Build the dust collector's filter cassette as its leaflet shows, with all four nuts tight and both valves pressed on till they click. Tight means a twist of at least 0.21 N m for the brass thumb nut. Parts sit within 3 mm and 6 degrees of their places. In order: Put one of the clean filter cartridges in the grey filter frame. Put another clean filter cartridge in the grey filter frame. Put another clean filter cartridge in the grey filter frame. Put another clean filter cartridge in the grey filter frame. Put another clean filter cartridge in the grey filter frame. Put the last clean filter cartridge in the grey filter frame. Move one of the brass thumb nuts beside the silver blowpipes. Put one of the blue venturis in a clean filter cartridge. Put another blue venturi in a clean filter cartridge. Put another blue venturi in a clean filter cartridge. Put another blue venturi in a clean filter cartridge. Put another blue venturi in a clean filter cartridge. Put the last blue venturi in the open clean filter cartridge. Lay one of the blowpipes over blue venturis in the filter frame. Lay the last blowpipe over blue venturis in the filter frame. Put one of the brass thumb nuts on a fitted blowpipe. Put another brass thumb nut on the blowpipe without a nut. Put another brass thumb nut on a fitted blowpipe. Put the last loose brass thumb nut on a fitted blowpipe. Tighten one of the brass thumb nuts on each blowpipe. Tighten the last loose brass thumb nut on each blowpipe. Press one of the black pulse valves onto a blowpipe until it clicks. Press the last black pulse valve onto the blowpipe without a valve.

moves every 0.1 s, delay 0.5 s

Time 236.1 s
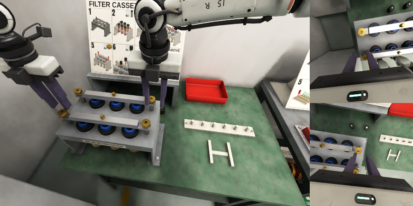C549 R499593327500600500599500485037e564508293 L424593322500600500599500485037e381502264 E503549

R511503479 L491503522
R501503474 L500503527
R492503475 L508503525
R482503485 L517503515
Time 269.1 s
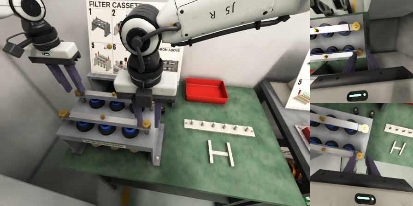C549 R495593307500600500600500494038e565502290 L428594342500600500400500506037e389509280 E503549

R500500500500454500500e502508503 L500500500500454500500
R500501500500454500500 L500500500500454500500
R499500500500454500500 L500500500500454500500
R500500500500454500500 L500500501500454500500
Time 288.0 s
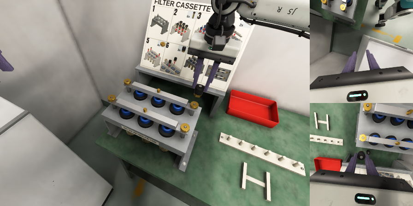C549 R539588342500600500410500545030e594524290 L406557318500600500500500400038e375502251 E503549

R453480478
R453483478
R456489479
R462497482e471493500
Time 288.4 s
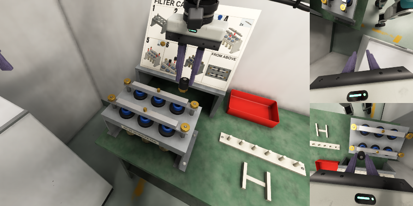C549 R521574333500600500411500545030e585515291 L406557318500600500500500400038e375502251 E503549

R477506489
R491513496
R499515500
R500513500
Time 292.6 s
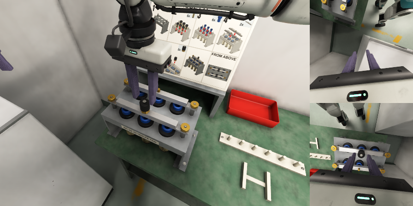C549 R492579320501600500412501547044e563514295 L406557318500600500500500400038e375502251 E503549

R511501512500518500500
R512503512500519500510
R512503512500519501500
R512503512500518501500
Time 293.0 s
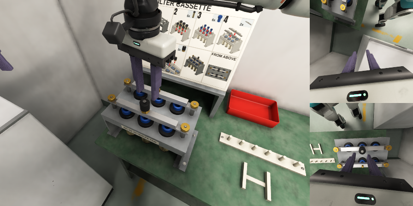C549 R495577323500600500422501562044e564512295 L406557318500600500500500400038e375502251 E503549

R512503512500518500500
R511504512500518500500
R511504512500518501500
R511505512500518501500
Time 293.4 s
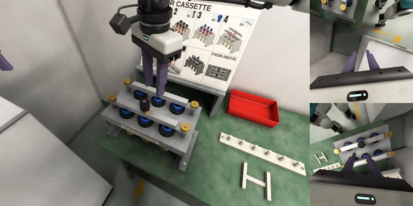C549 R500578328499600499442500581044e567511294 L406557318500600500500500400038e375502251 E503549

R512505512500518500500
R511504512500518500500
R511504512500518501500
R512505512500518501500
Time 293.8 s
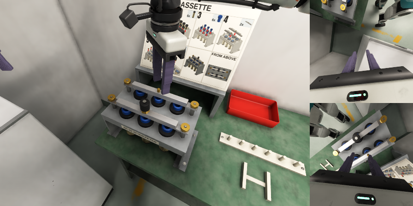C549 R505579333498600499467500594054e570512294 L406557318500600500500500400038e375502251 E503549

R512506512500518500500
R510506512500518500500
R510507511500518500500
R511508511501518501500
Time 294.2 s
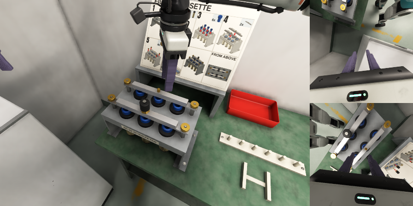C549 R510581338497600499494500600054e572513294 L406557318500600500500500400038e375502251 E503549

R511509511501518501500
R510509510500518500500
R509510510500518500500e500500500
R509510510501518500500
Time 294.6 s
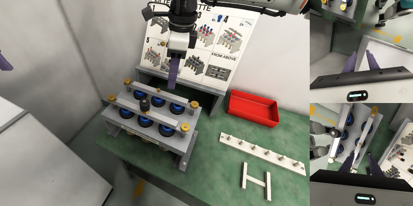C549 R515584344496600500521501598054e574515294 L406557318500600500500500400038e375502251 E503549

R509510510501518501500
R509512509501518501500
R508514508501518500500
R507514508500518500500
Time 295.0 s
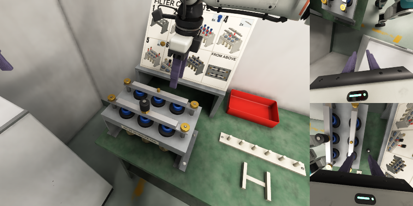C549 R520588348496600501548501588054e576517295 L406557318500600500500500400038e375502251 E503549

R507514507500518500500
R507514507501518500500
R506514506501518500500
R505515506501519500500
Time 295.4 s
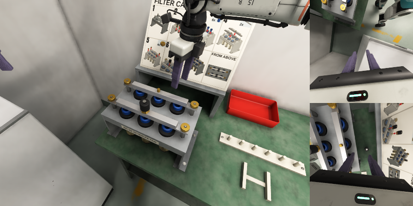C549 R524593352496600504570501572054e577517295 L406557318500600500500500400038e375502251 E503549

R504516505501518500500
R504516505501518501500
R504516504501518501500
R504517503501518500500
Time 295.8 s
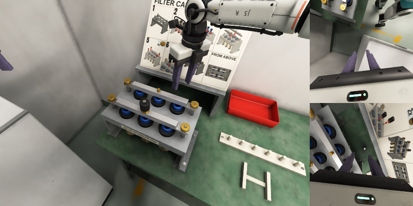C549 R527599355497600505587500550054e577520295 L406557318500600500500500400038e375502251 E503549

R503517503501518500500
R503516503500518500500
R502516503500518500500
R502517502501518500500
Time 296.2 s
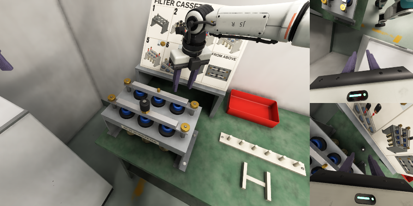C549 R529606358498600507597501523054e577523296 L406557318500600500500500400038e375502251 E503549

R502517501501518499500
R501517500501518500500
R501516501501517500500
R502516501500516500500
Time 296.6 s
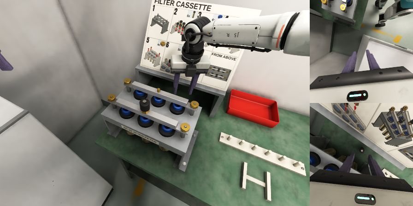C549 R530613359500600508600501496054e576526297 L406557318500600500500500400038e375502251 E503549

R500516501500511500500
R500515500500505500500
R500509500
hold
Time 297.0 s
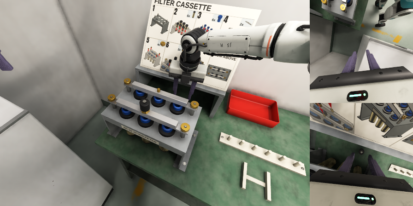C549 R531621359502600508595501468054e574529298 L406557318500600500500500400038e375502251 E503549

hold
hold
R500516499
R500531499501500499500
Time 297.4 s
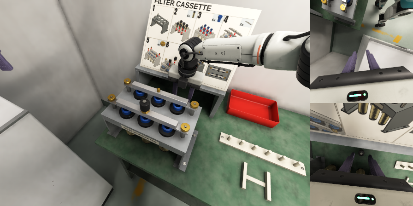C549 R531627360503600508590500456054e571533298 L406557318500600500500500400038e375502251 E503549

R500536499
R500529501500501500460
R499519500500500500460
R499510500501500500460
hold
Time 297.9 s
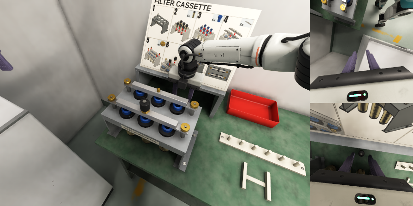C549 R531630360503600508590501456054e571535299 L406557318500600500500500400038e375502251 E503549

R501501499500500500460
R501500500500500500490
R500500500500500500490
R500500500500500500490
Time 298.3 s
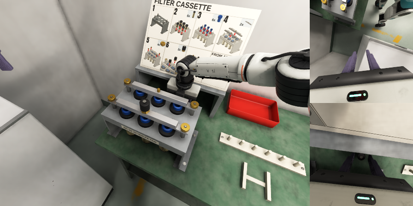C549 R531642359504600508590500455054e568543299 L406557318500600500500500400038e375502251 E503549

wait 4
R500484500e500487502
R500467500499499499500
R499453500499497500500
R497449498499495500500
R495446497500495500500
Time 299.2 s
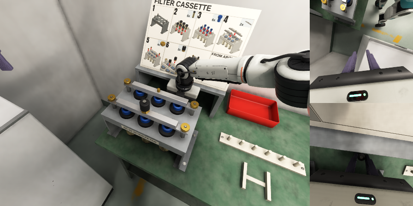C549 R531644359504600509590500455031e568543299 L406557318500600500500500400038e375502251 E503549

R492446495500495500500
R489447493499495500500
R487448491499495500500
R484450490499495500500
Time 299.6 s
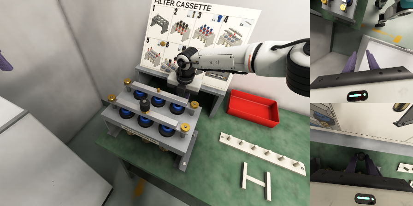C549 R531632359504600508590500457031e570535299 L406557318500600500500500400038e375502251 E503549

R480451488500495500500
R476453485500495500500
R474456483499495500500
R472458482499496500500e483477492
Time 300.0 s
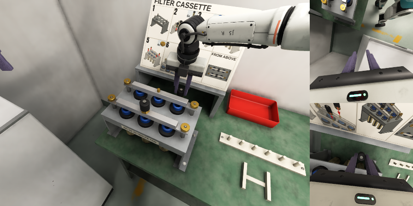C549 R527608357504600509593500465031e573522297 L406557318500600500500500400038e375502251 E503549

R471461482500496500500
R473471483500496500500
R478483486499496500500
R487498492
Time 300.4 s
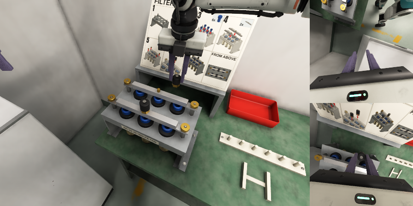C549 R519586352503600509596500472031e570511294 L406557318500600500500500400038e375502251 E503549

R495510497
R499515499
R500513500
R500507500
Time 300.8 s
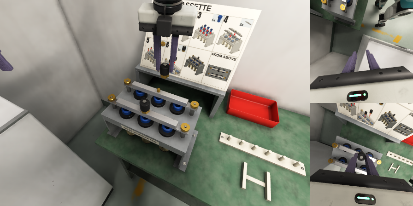C549 R507570344503600509598499478031e563502291 L407557318500600500500500400038e375502251 E503549

R500502500
hold
hold
R500510500
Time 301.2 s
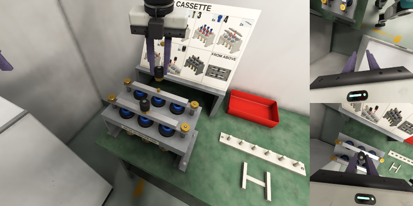C549 R503573342502600508598499480031e561503291 L406557318500600500500500400038e375502251 E503549

R500520500
R501520500
R501514500
R500510500
R500509500
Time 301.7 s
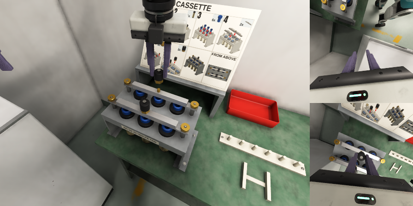C549 R503575342502600508598499480031e562503291 L406557318500600500500500400038e375502251 E503549

R500508500
R500508500
R500509500
R500510500
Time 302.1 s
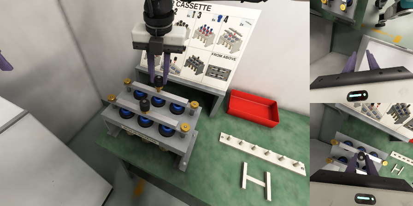C549 R503582342502600508598499480031e562506293 L406557318500600500500500400038e375502251 E503549

R500510500
R500507500
R500502500
R500499500
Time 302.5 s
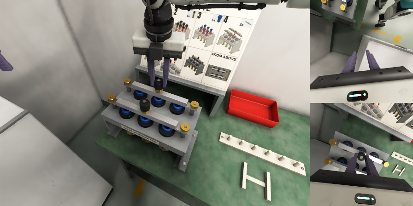C549 R503585342502600508598500480031e563508293 L406557318500600500500500400038e375502251 E503549

R500498500
hold
hold
R500499500500500500514
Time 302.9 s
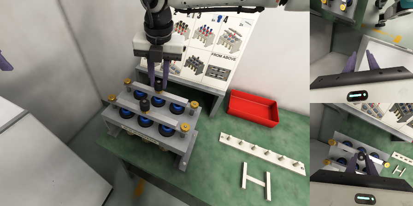C549 R503587342502600509598500480031e563508294 L406557318500600500500500400038e375502251 E503549

hold
R500500500
hold
hold
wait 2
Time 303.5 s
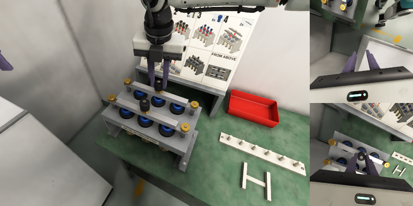C549 R503587342502600508598499480031e563508293 L406557318500600500500500400038e375502251 E503549

hold
hold
hold
hold
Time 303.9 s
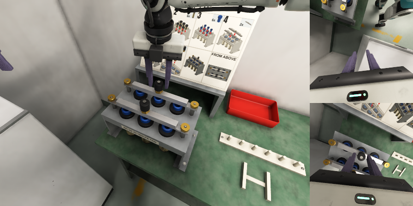C549 R503587342502600508598499480045e563508293 L406557318500600500500500400038e375502251 E503549

hold
R500487499
R501474498
R509472490501500501500
R519479479
R529486469
R534492462
R535497458e543485478
R535499457
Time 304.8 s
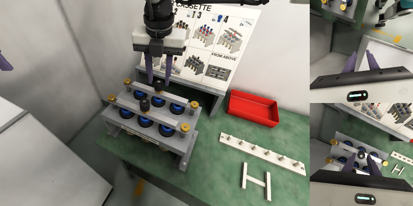C549 R504581341502600508598500480045e563506292 L406557318500600500500500400038e375502251 E503549

R535501456
R535503456
R535504457
R535505457
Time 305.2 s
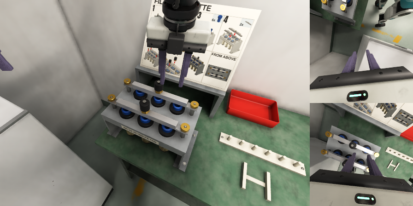C549 R515574329501600510598501480045e579499286 L406557318500600500500500400038e375502251 E503549

R534508456
R531511458e532509470
R523513469
R514514481
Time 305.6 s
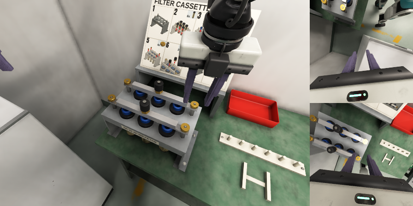C549 R530575310501599510598501480045e598495275 L406557318500600500500500400038e375502251 E503549

R507510491
hold
hold
R500500500
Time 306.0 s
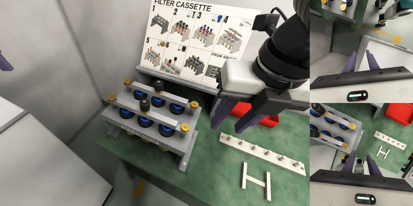C549 R544578292501600510598501480045e614499261 L406557318500600500500500400038e375502251 E503549

hold
hold
hold
hold
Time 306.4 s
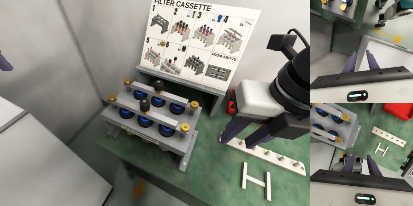C549 R548582287501600509598501480045e618501258 L406557318500600500500500400038e375502251 E503549

hold
hold
hold
hold
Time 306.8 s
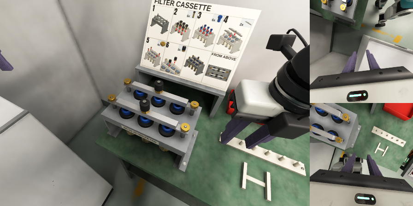C549 R548582287501600509598500480045e618501258 L406557318500600500500500400038e375502251 E503549

hold
hold
hold
